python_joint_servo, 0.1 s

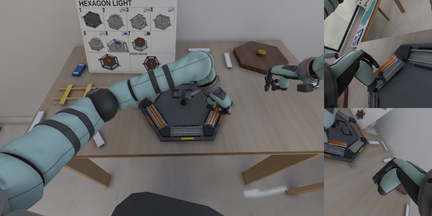R joints 61 71 -48 100 96 -67 29, 565 -254 104, 0 0 -100, 85 53 0, 0, tips 18 37 67, 14 40 105, 5 37 62. L joints 70 17 -50 79 102 -85 -22, 482 -98 44, 14 -3 -99, 29 96 1, 6, tips 15 -25 91, 15 -51 92, 6 -37 54. Torso joints 229. Base. Head 12 46. Camera 145 15 493, 57 15 -81, 21 -98 -3
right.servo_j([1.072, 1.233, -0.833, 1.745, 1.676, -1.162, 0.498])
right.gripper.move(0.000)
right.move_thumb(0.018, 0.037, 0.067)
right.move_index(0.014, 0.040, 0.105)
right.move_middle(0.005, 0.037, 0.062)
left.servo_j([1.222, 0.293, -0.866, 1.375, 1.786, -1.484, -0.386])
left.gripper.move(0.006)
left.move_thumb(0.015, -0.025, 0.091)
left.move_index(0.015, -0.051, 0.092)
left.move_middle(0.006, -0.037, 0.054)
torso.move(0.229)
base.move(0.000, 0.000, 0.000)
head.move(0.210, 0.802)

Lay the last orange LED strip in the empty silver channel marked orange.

right.servo_j([1.064, 1.242, -0.830, 1.750, 1.681, -1.158, 0.492])
right.move_thumb(0.018, 0.038, 0.068)
right.move_index(0.014, 0.041, 0.105)
right.move_middle(0.005, 0.036, 0.063)
left.servo_j([1.212, 0.287, -0.866, 1.370, 1.767, -1.469, -0.402])
left.gripper.move(0.000)
left.move_thumb(0.015, -0.028, 0.089)
left.move_index(0.016, -0.047, 0.090)
left.move_middle(0.005, -0.037, 0.055)
